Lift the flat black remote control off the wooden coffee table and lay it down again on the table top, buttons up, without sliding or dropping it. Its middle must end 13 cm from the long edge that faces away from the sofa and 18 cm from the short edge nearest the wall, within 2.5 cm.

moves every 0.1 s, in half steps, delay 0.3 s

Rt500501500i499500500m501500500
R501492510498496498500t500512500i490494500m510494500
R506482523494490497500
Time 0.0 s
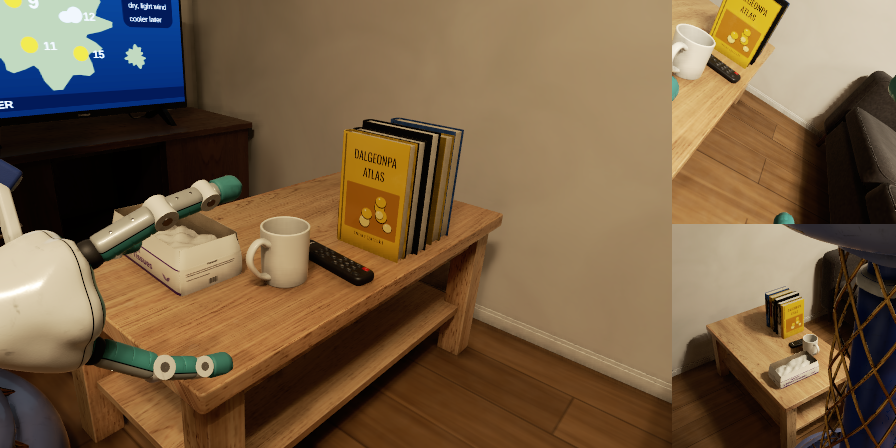C522 R473547339559515579581494441142t500418647i571541647m429541647e381517321

R514468542489482493500t500510499i491495499m509495499
R520456560483474490500t500507499i491495499m509495499
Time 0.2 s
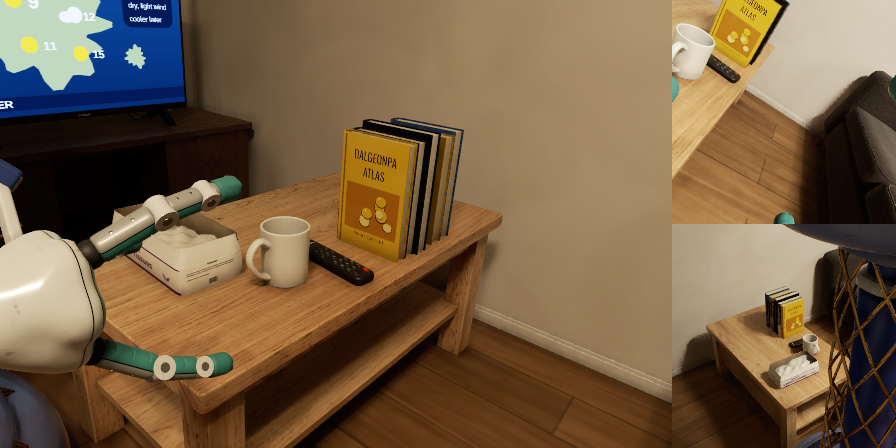C522 R473547340558515580581493442133t500425647i565537647m435537647e381517321

R523452573481468488500t500506500i490495500m510495500e538480486
R525452577479466488500t500505500i490494500m510494500e543476474
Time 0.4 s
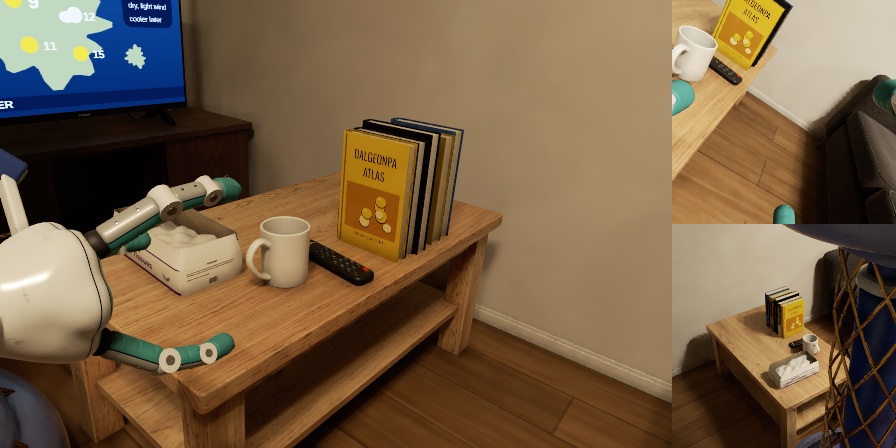C522 R474545342555517582583491445123t500430647i560535647m440535647e383516321

R526454579479464488500t500506500i489494500m511494500e551476475
R529456591477460486500t500507500i490494500m510494500e568482486
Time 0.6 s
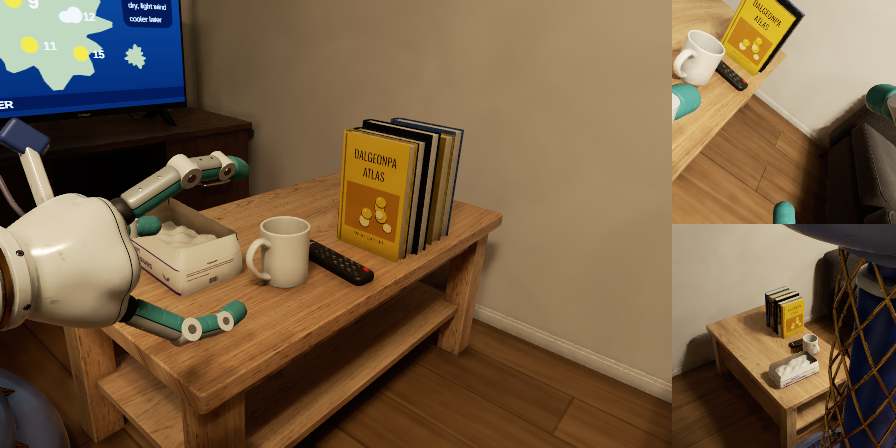C522 R476541348549520585587485453112t500435646i555532646m445532646e386515321

R534458604473456485500t500508500i490494500m510494500
R539464614471452483500t500509500i496497500m504497500
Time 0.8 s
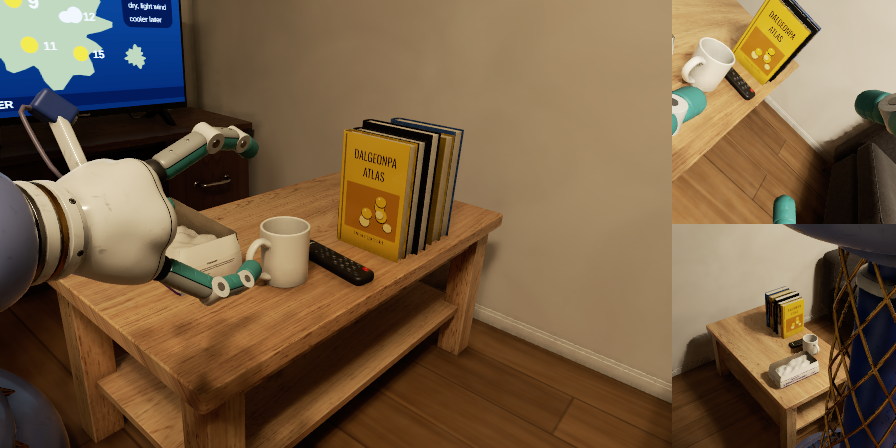C522 R478537355540524588591480464100t500438646i548528647m452528647e389513318

R541472617470450483500t500509500i496498500m504498500
R539484614471450483500t500509500i498499500m502499500
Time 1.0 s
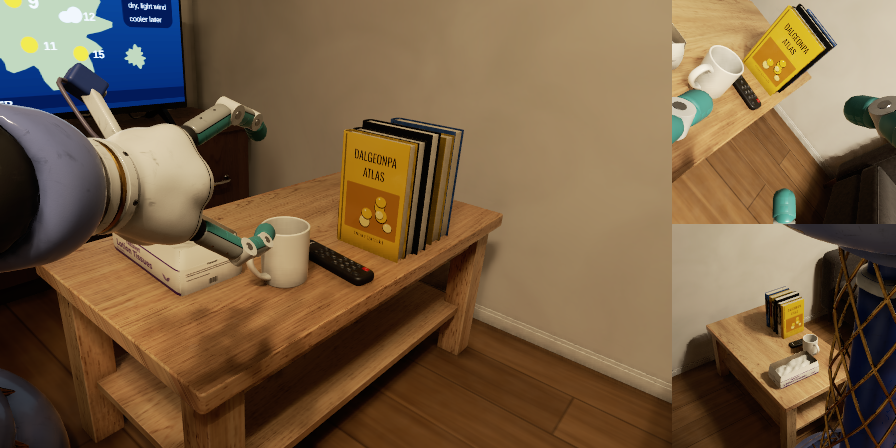C522 R480534363530529591594474477088t500443647i542525647m458525647e396511318

R538492610471452483500t500499500i497499500m503499500
R536500606473456483500t500505499i489494498m511494498
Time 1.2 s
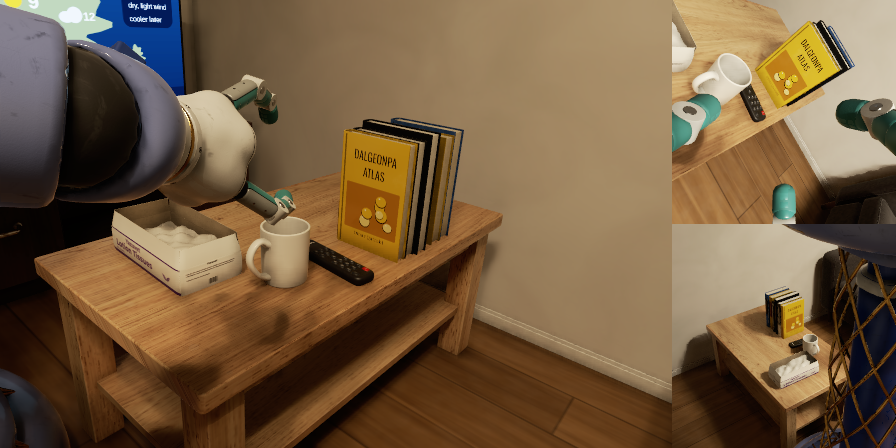C522 R483532373519536591595468493081t500448646i540523647m460523647e405510319

R534510602473458485500t500504500i499500500m501500500
R534516600475460486500t500508499i494496499m506496499
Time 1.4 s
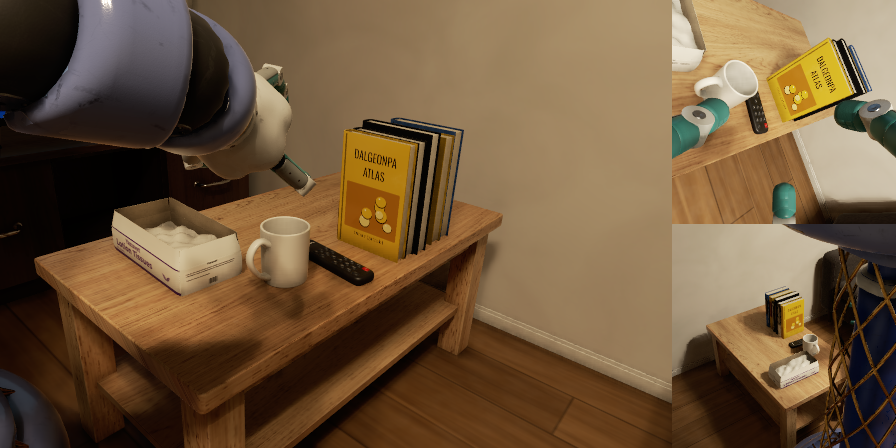C522 R486531382507543590593463510076t500452647i539523647m461523647e416508320

R535520598475460486500t500501501i505502501m495502501
R533528596475460486500
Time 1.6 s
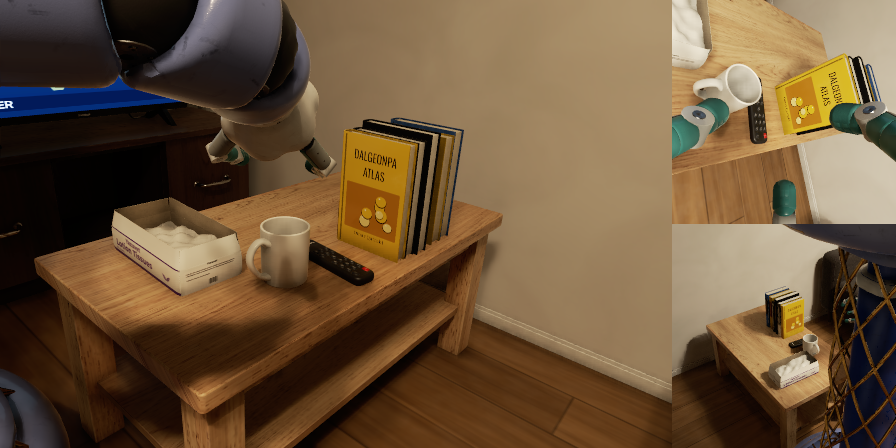C522 R489532391498550587589461524066t500454646i534520646m466520646e425507323

R529534593473460485500
R529540591473460483500
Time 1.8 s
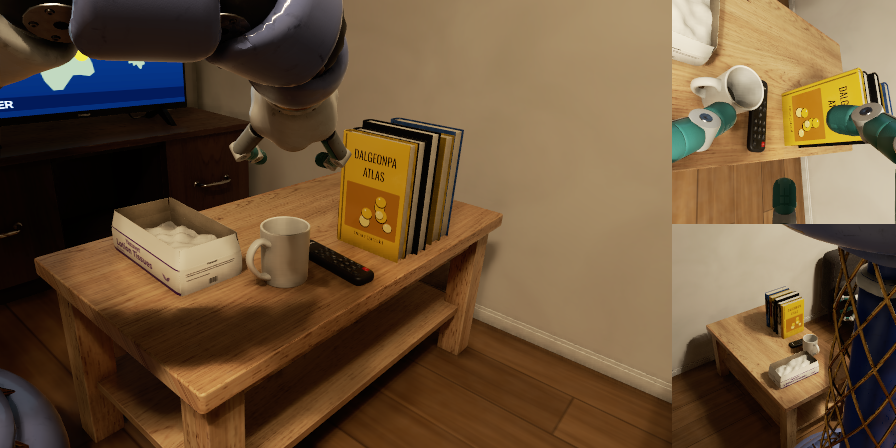C522 R492534401488557581582459541067t500456646i535520646m465520646e435505327

R529546589473462483500i501501500m499501500
R526554587475462486500
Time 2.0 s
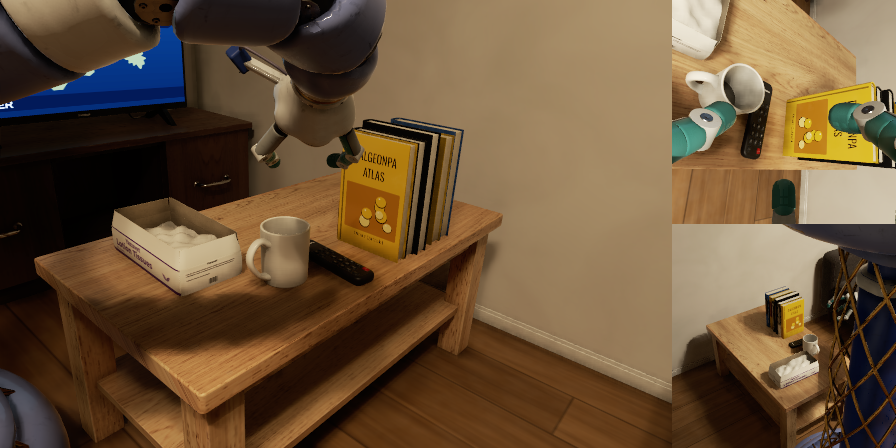C522 R495538409481564575575460553072t500455647i538521647m462521647e444503333

R526556585475462486500
R524560583475462486500
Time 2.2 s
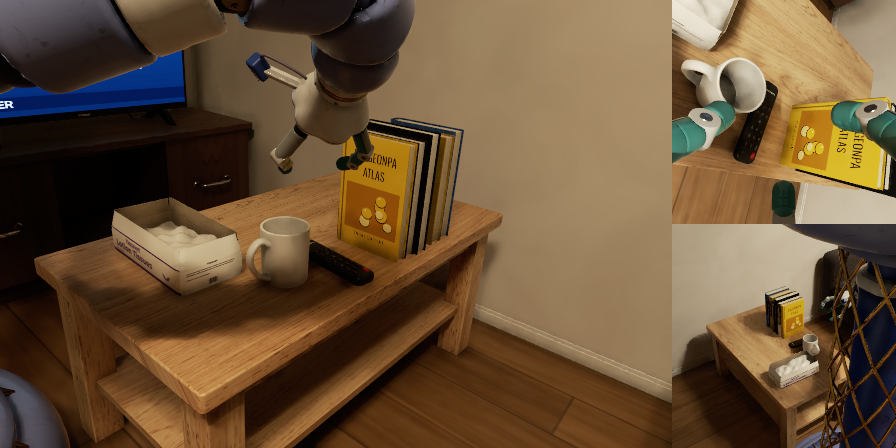C522 R496541415477568569568460562072t500455647i538522647m462522647e453501339

R522568579475464486500
R525570577475464484500
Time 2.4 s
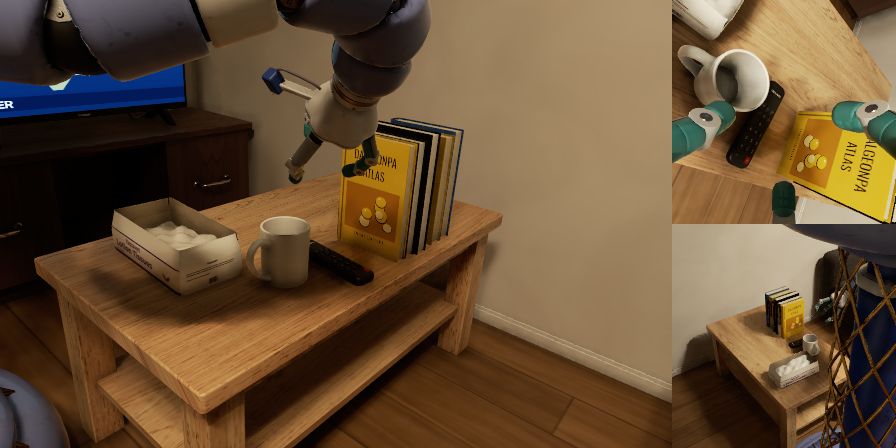C522 R499546422472573562559462571073t500455647i538522647m462522647e461500347

R521576572475464484500
R517576568475466484500
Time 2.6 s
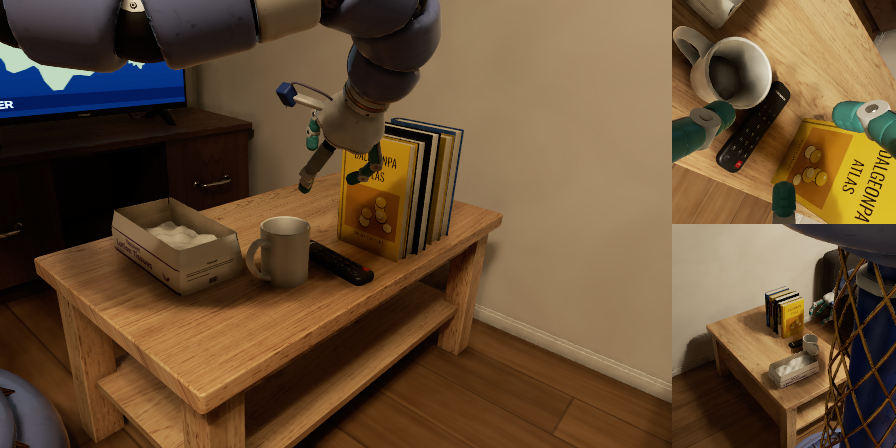C522 R501552429468578553549465580073t500455647i538522647m462522647e467498356

R514570558479470486500
R510562543481476488500
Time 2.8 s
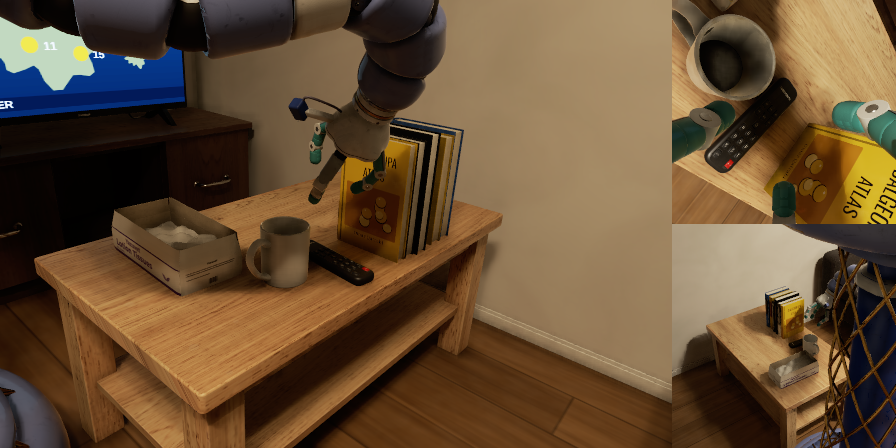C522 R503559435466583545539469587073t500455647i538522647m462522647e472496366

R509542531487482491500
hold
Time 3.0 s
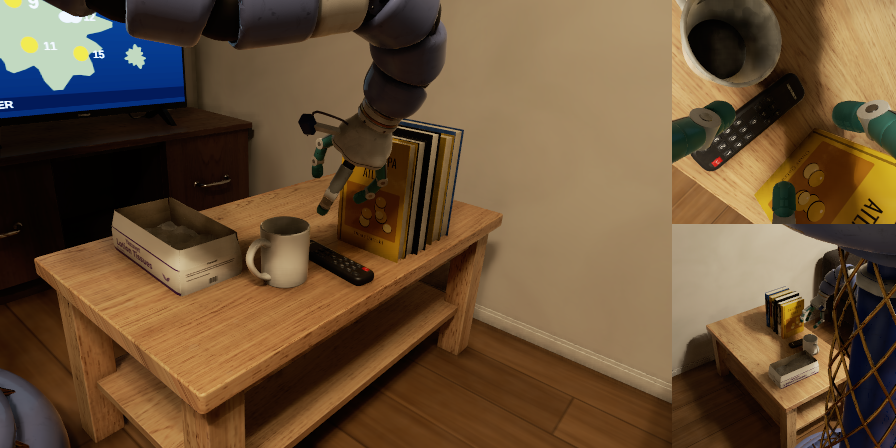C522 R504567441465587534527474593073t500455647i538522647m462522647e476494376

R500508504
R498500500
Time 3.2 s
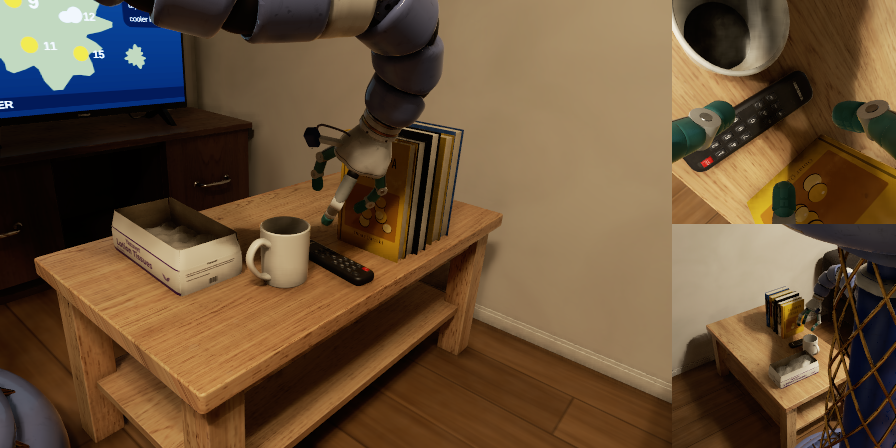C522 R505570443465589530522477595073t500455647i538522647m462522647e478493383

hold
hold
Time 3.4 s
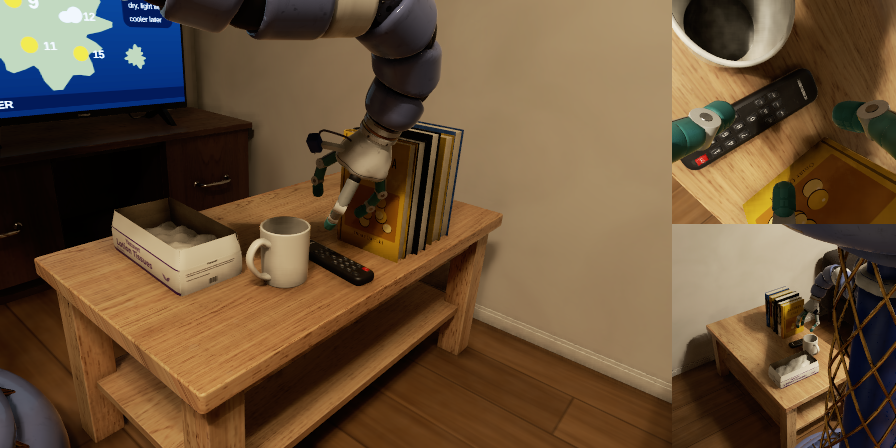C522 R505572444465590528520478595073t500455647i538522647m462522647e478493385

hold
hold
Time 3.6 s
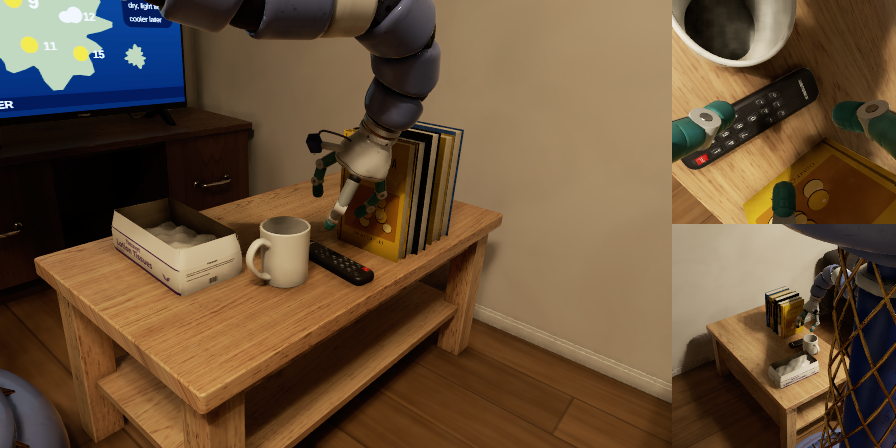C522 R505572444466590528520478595073t500455647i538522647m462522647e478493385

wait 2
R493514505
R487534513500502500500
R480556518500504500500
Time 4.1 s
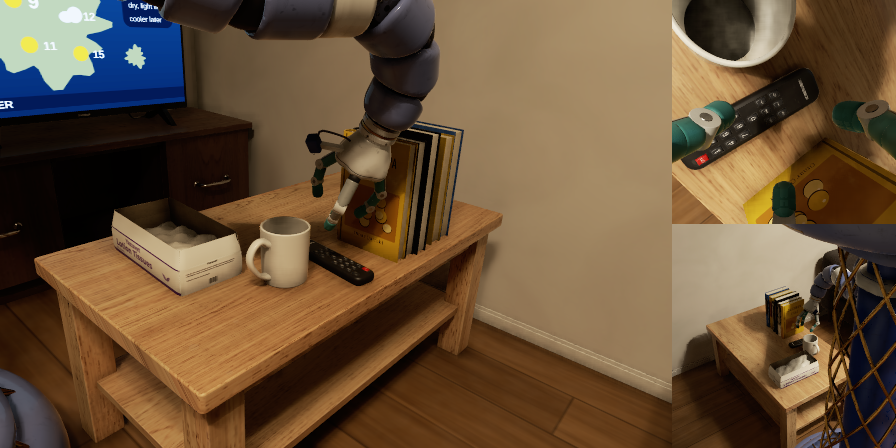C522 R505572444466590528520478595073t500455647i538522647m462522647e478493385

R482566520500504498500
R484562517500504498500
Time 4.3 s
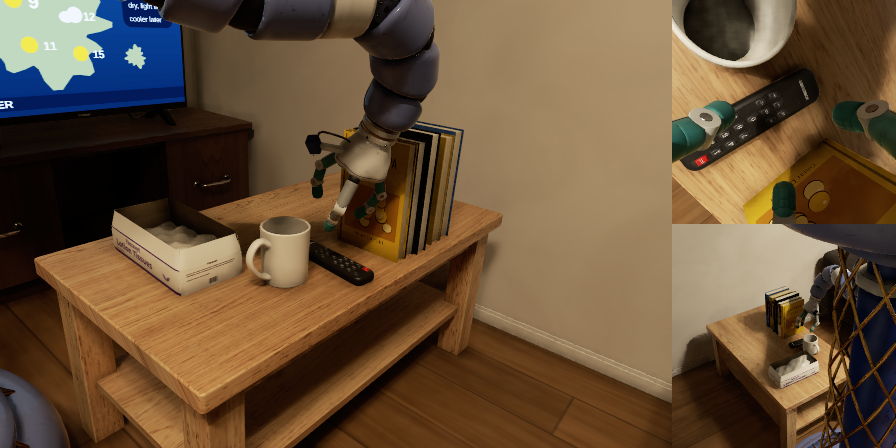C522 R504574444466590528521478595073t500455647i538522647m462522647e477493386

R487552511
R495530506
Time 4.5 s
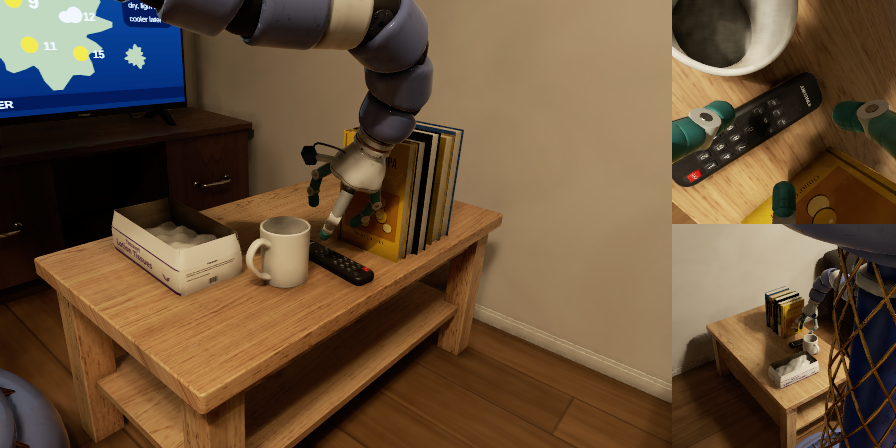C522 R503580446466590528522478595073t500455647i538522647m462522647e477495388

hold
hold
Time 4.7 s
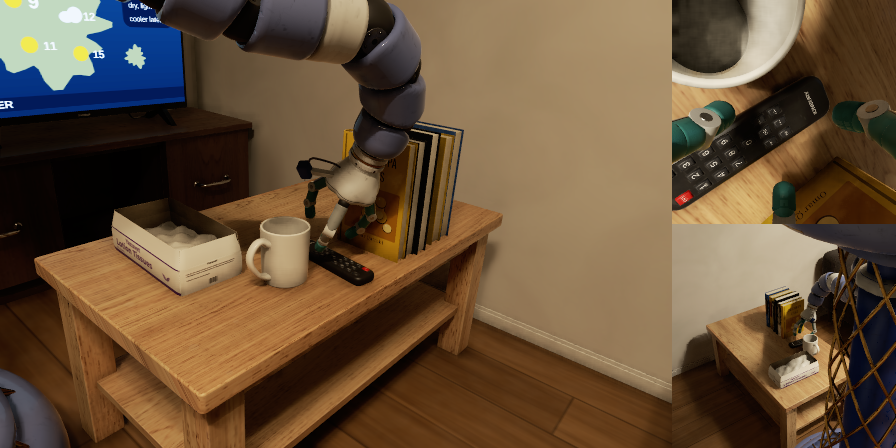C522 R502585447466590529523478595073t500455647i538522647m462522647e476496391

hold
hold
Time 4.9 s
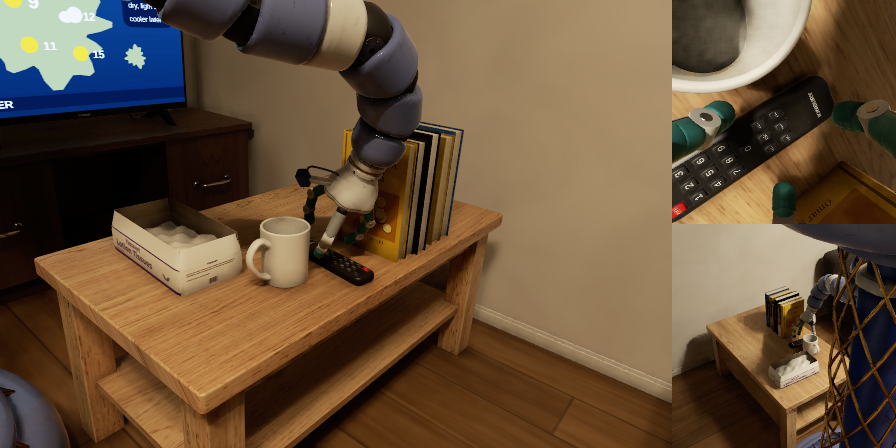C522 R502587447466590529523478595073t500455647i538522647m462522647e476496391

R498502500
R498506500500502498500
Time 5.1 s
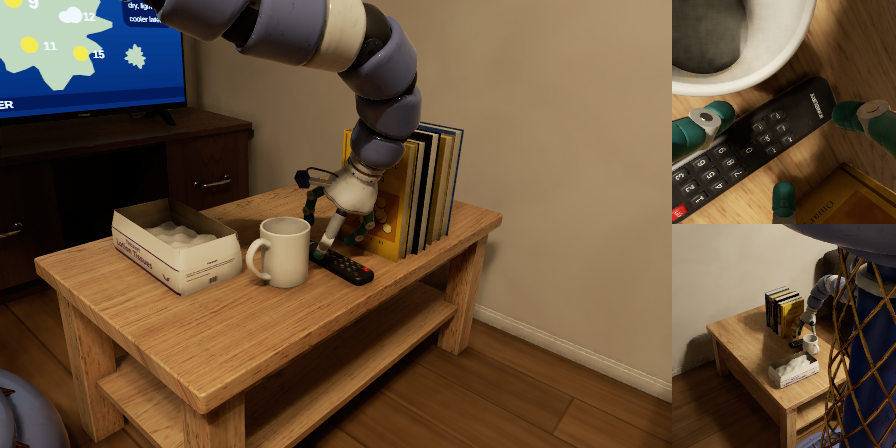C522 R501587447467590529523478595073t500455647i538522647m462522647e476497391

R500510500
R500510500
R500510500
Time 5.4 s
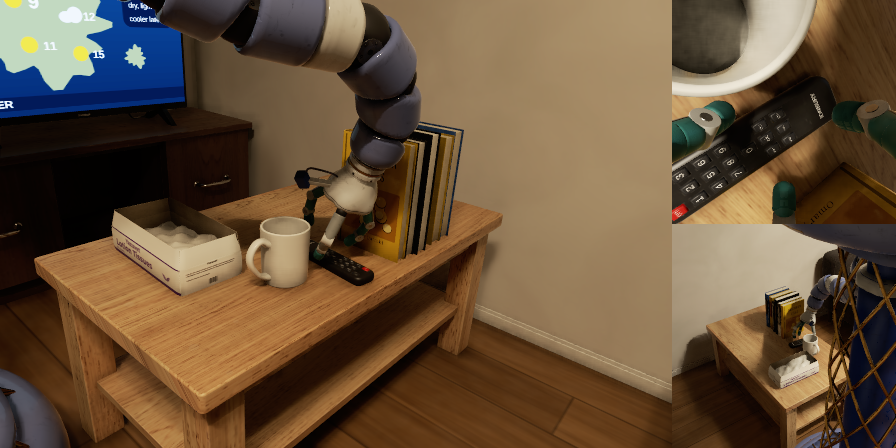C522 R501587447467590529523478595073t500455647i538522647m462522647e476497391

R500510500
R500510500
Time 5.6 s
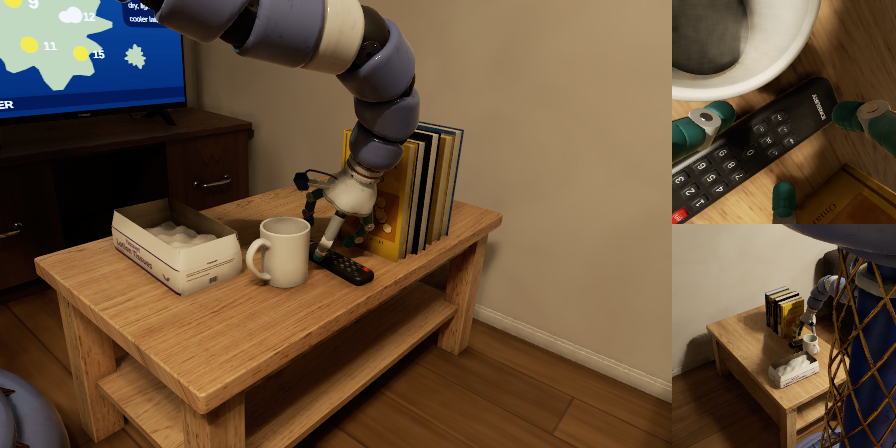C522 R501588447467590529523478595073t500455647i538522647m462522647e475497391

R498510500
R498512500
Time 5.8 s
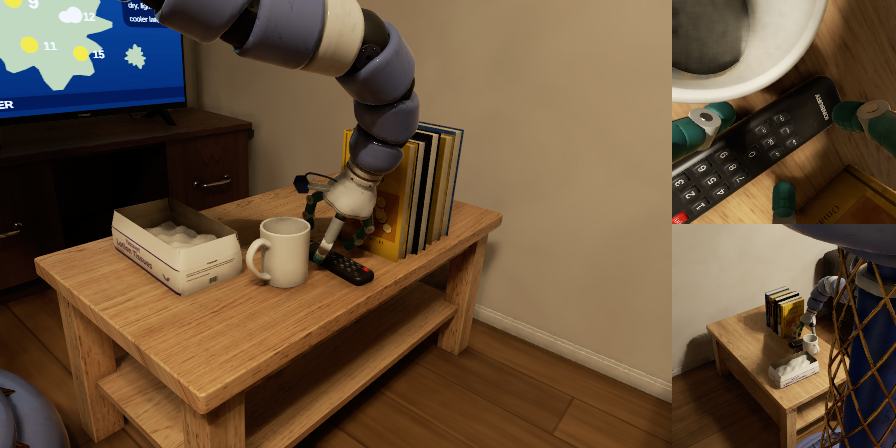C522 R501589447467590529524478595073t500455647i538522647m462522647e476497392

R496512498
R498512498
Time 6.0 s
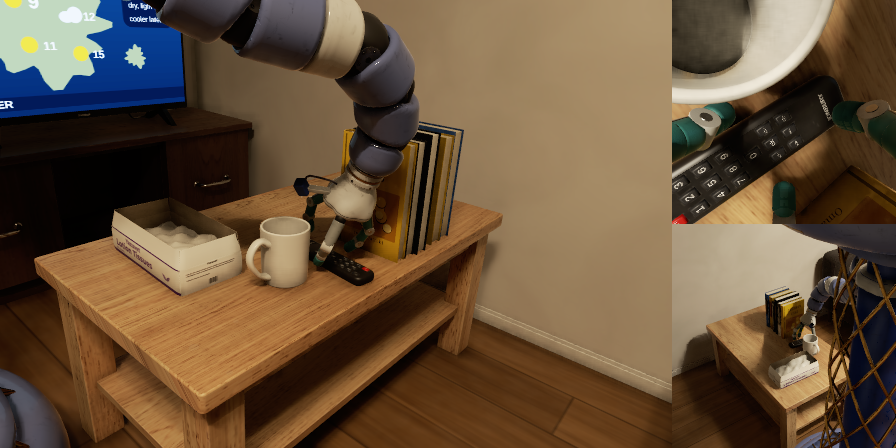C522 R502590447468590529524478595073t500455647i538522647m462522647e476497392

R496510498500502500500
R498510500
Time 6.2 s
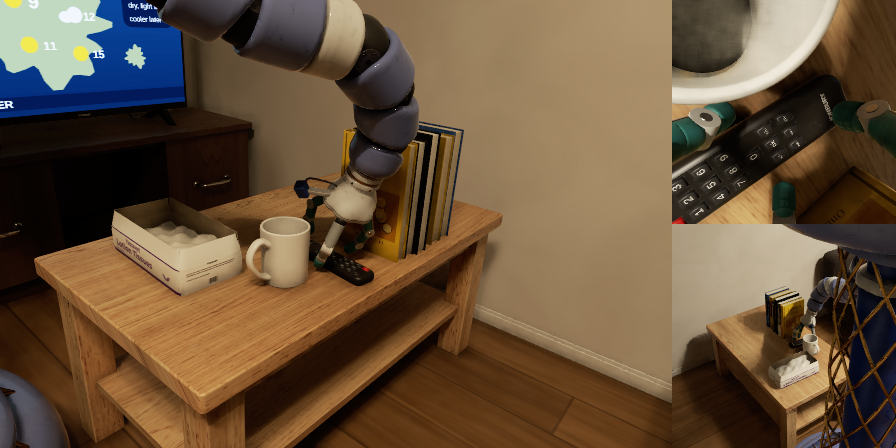C522 R502592447468590529524478595073t500455647i538522647m462522647e476497393

R500510500
R498498500
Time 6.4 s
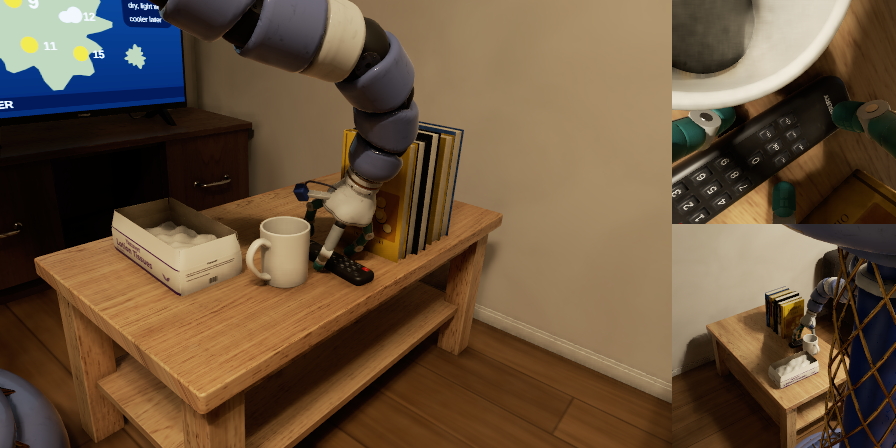C522 R502593447467590529524478595073t500455647i538522647m462522647e476497393

hold
R500496502
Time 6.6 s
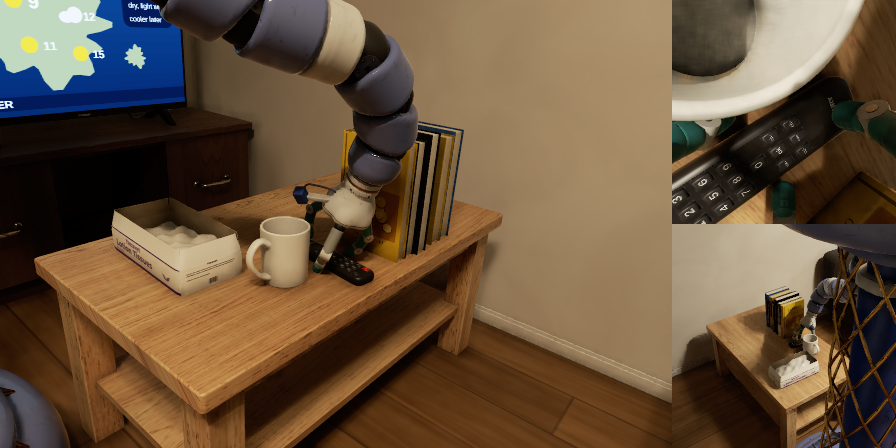C522 R501593447467590529524478594073t500456647i538522647m462522647e477497394

hold
hold
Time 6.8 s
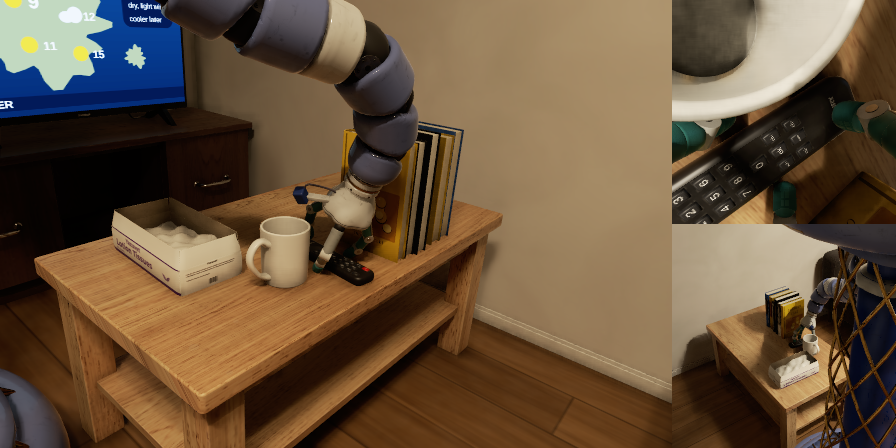C522 R501593447467590529525478594072t500456647i538522647m462523647e476497393

R498498500t500500499
Rt500501499
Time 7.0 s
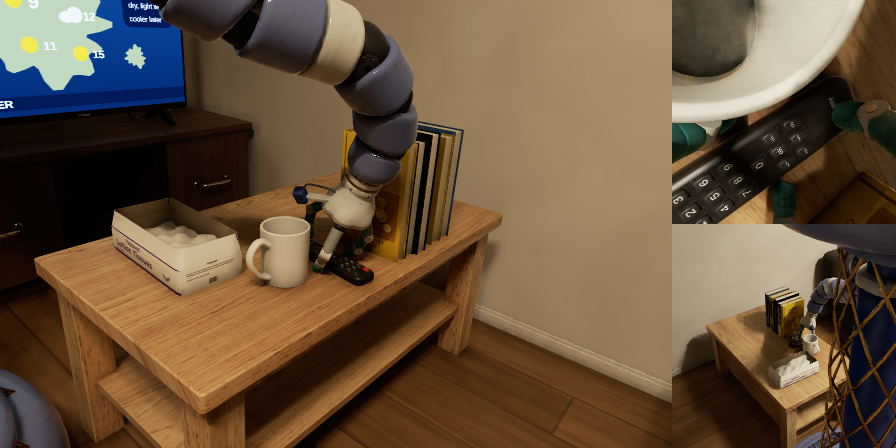C522 R501593447468590529524478594073t500455647i538522647m461522647e476497393

R500498500t500505499i494497499m505497499
R502500498t500509499i489494498m511494498
Rt500504500i496498500m504497500
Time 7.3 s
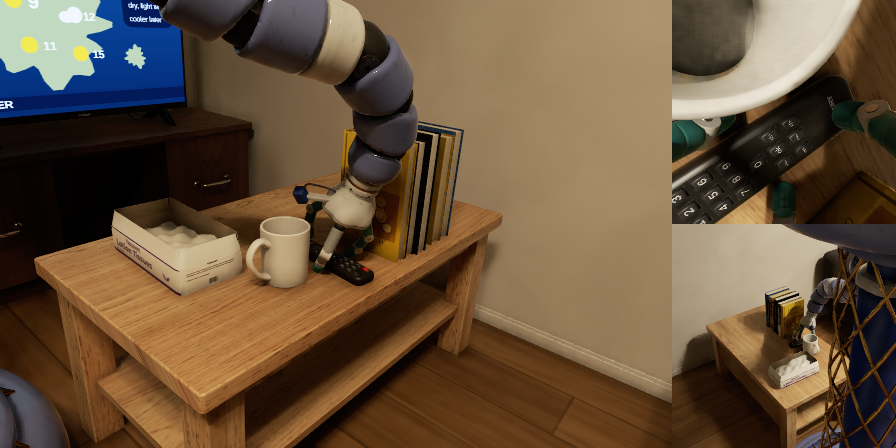C522 R501593447468590530524478594073t500456646i538522647m461522647e476498393

R502500498t500503500i497498500m504498500
R502498498t500502501i500500501m500500501
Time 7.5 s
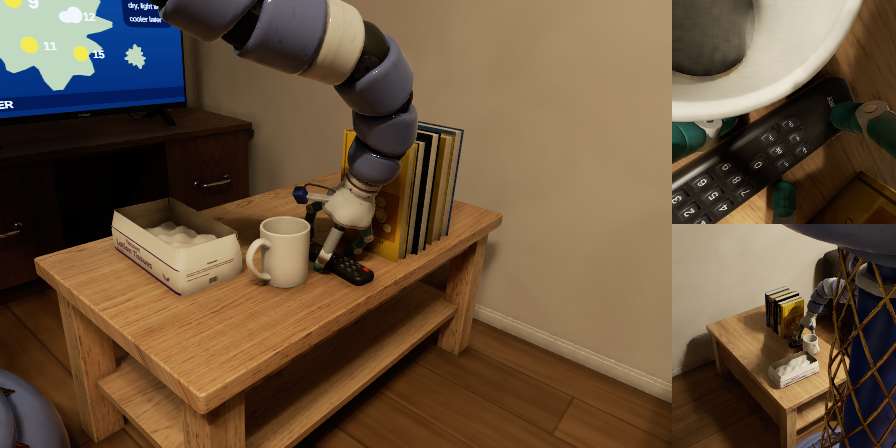C522 R502593447468590530524478594063t500460646i534520646m466520646e476497393

R502498498t500502500i496498500m504498500
R502500496t500503501i497498501m503498501
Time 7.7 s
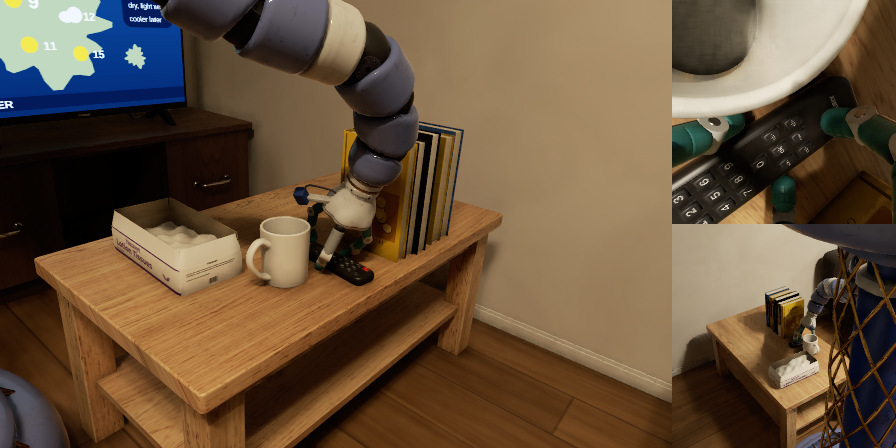C522 R502594447468590530524478594058t500462646i532519646m468519646e477497393

R502500498t500503500i497498500m503498500
Rt500507498i492495497m508495497
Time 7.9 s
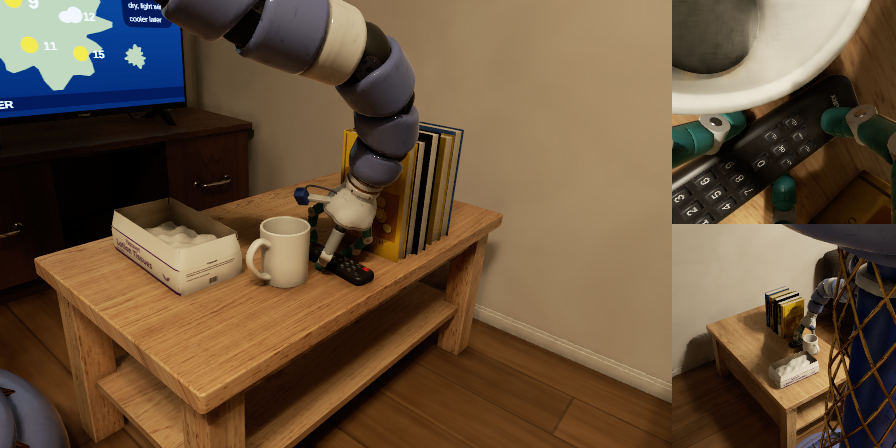C522 R502594447468590530524478594054t500464646i530518646m470518646e477497393

Rt500511496i486492494m514491494
R500498500t500512496i487492494m515490494
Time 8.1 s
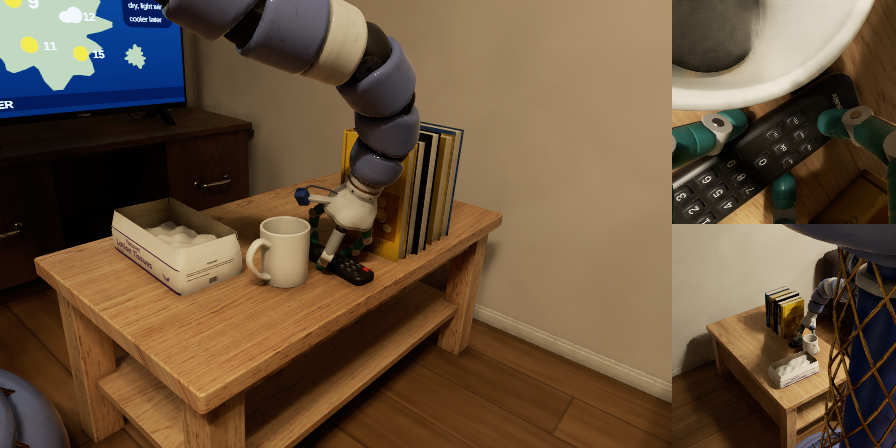C522 R502594447468590530524478594052t500465647i529517647m471518647e477497393

Rt500513497i490494497m514488495
R500494500t500513497m512486495
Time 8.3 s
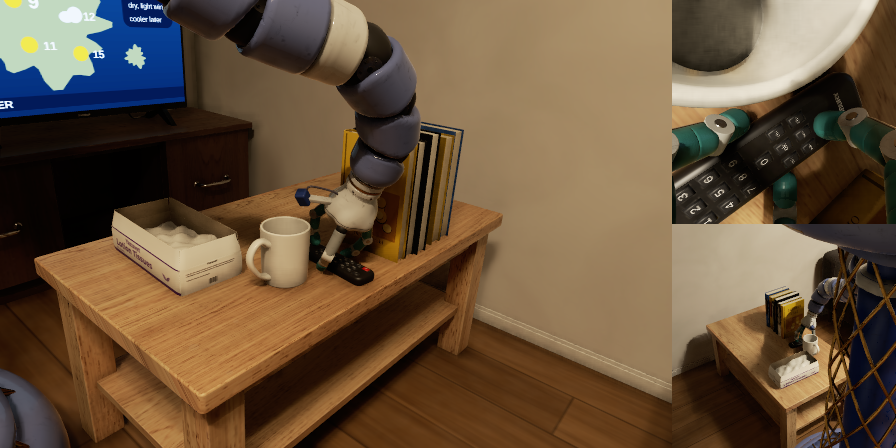C522 R502594446468590530524478594045t500467646i522513644m473518645e477497394

R500492500m510485495
R500484500t500513496m509484495
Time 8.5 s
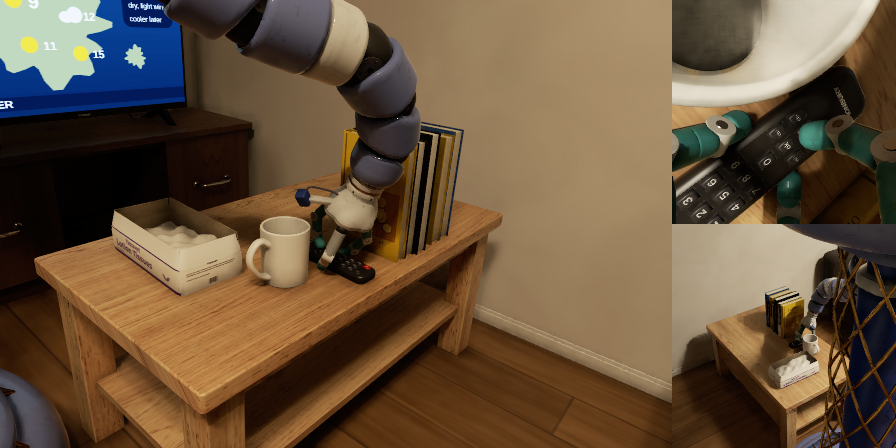C522 R502594446468590530524478594037t500467646i515508641m477519645e477497394

R498474500
R498460500
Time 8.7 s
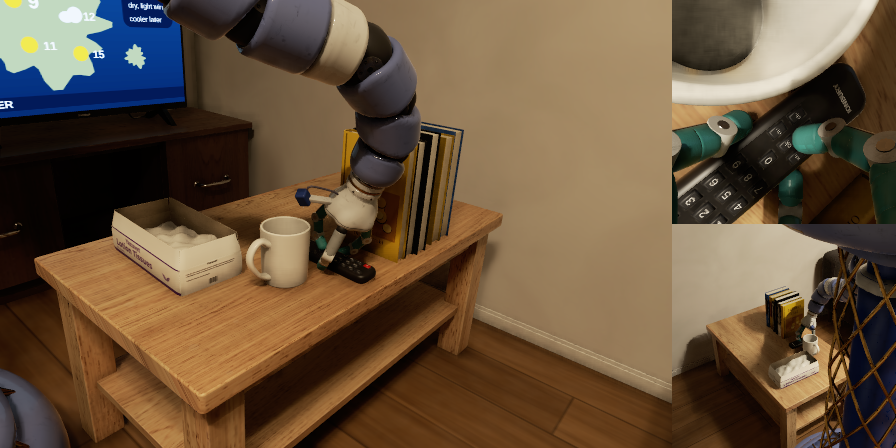C522 R503594447468590530524478594035t500468646i513507641m477519645e477497393

R496452498m509483495
R496452498
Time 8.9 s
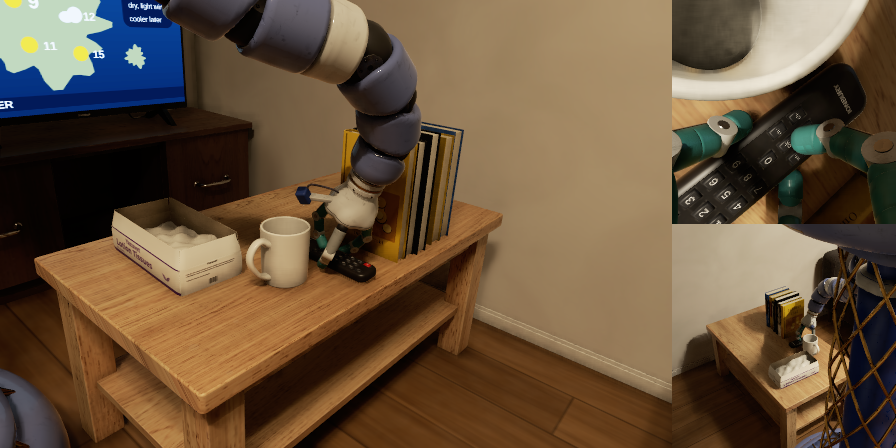C522 R503591447468590530524478594035t500468646i512507641m476519645e477497393

R500456500
R498470500m510482494
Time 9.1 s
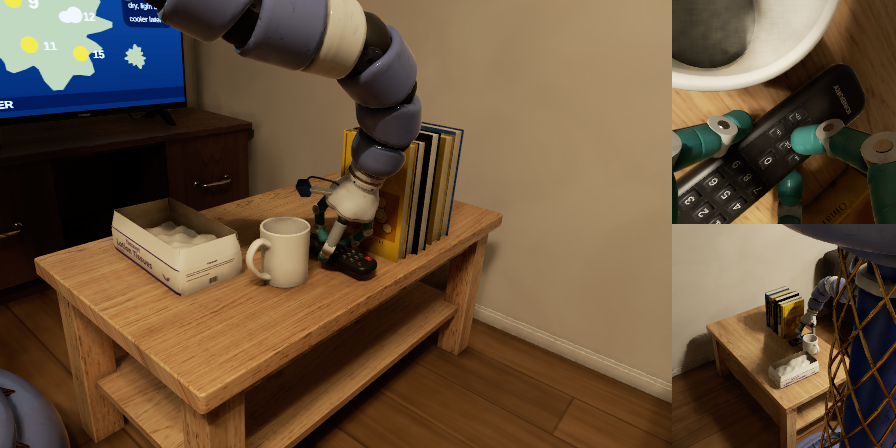C522 R502588446468590529524478594035t500468646i512507641m476519646e476497390

R500482502
hold
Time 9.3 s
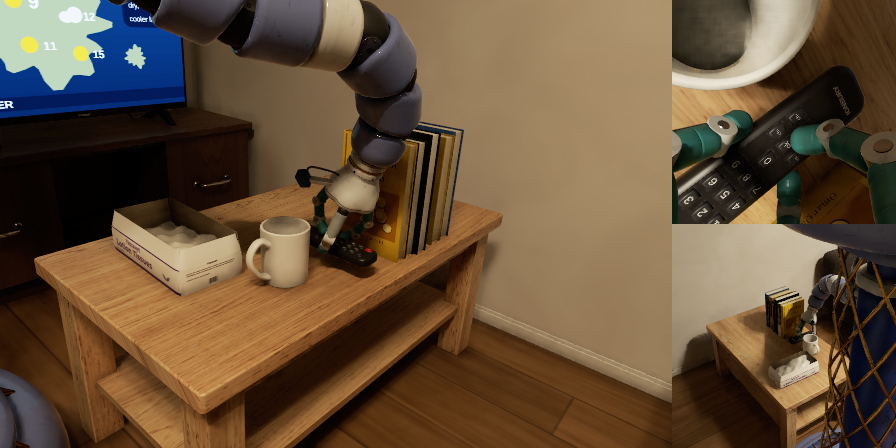C522 R502585446468590529524478594035t500468646i512507641m475519646e475497389

hold
hold
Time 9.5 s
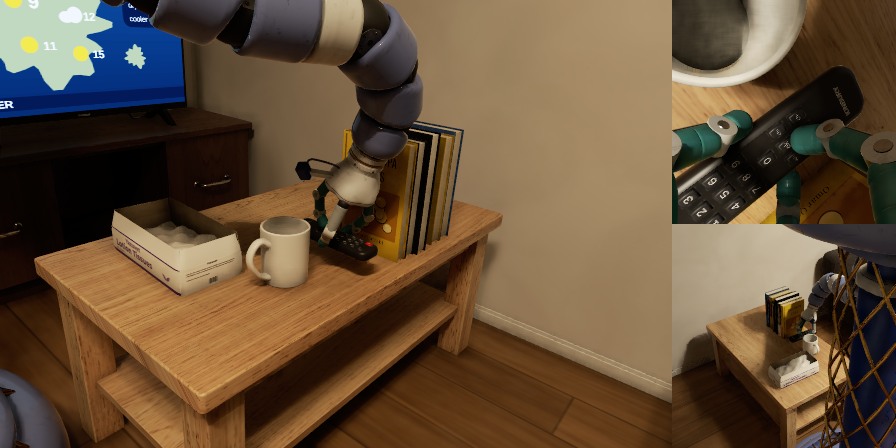C522 R502583446468590530524478594035t500468646i512507641m475518646e475497388

hold
hold
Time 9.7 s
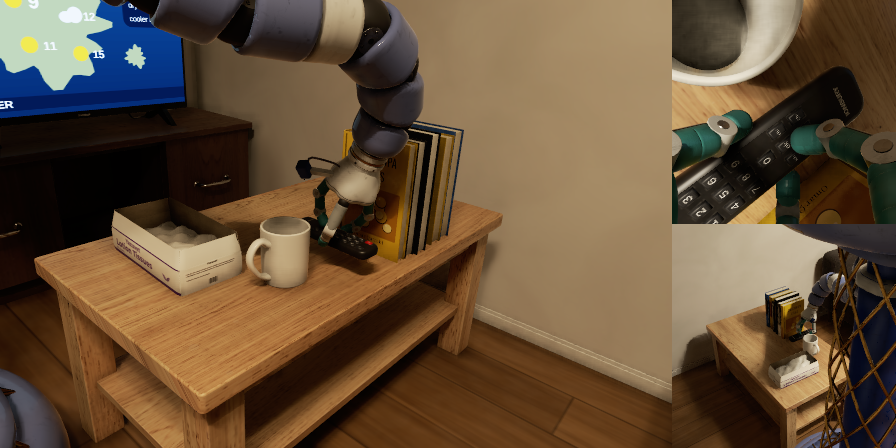C522 R503583446468590530524478594035t500468646i512507641m475518646e475497388

Rm509482494
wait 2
R500478504500502500500
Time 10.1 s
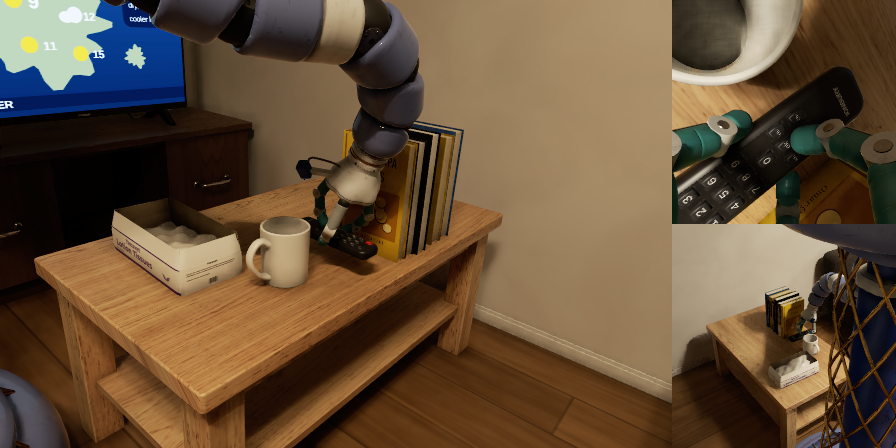C522 R503583446468590530524478594036t500467646i512507641m475518646e475496388

R501456506500506500500
R501430514500512500500
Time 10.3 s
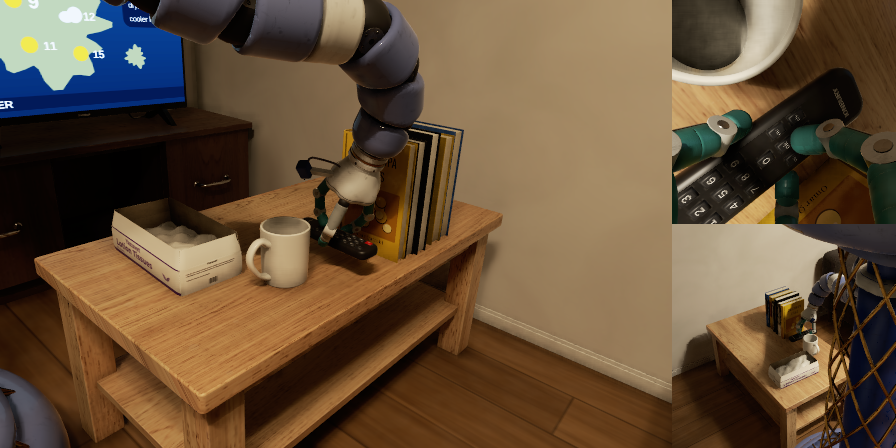C522 R503583446468590530524478594036t500467646i512507641m474517646e475496388

R494416520500518500500
R483406530500526500500
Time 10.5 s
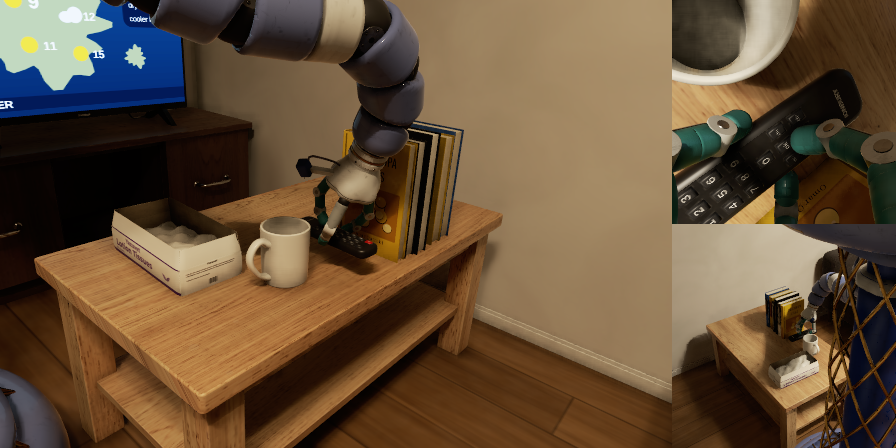C522 R503580447468590530525478594036t500467646i512507641m474517646e475496387

R470406541500534500500
R459412552502540502500
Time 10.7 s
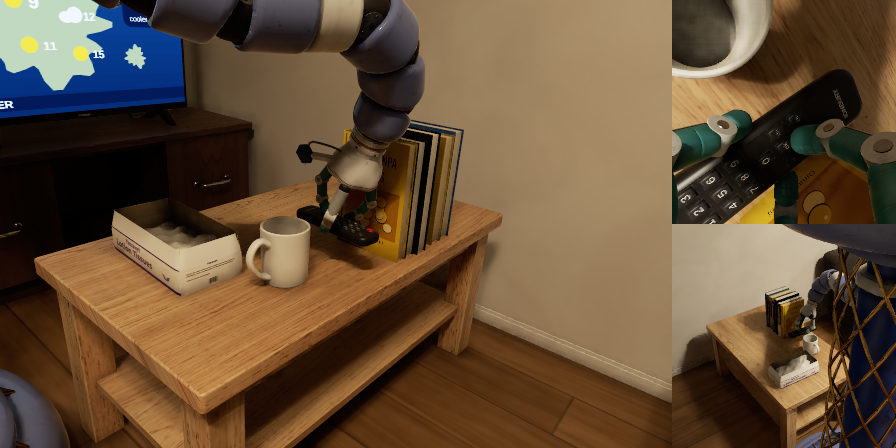C522 R503573449470590531530478593036t500467646i512507641m474517646e474495386

R450422559502544502500
R443436565502544502500
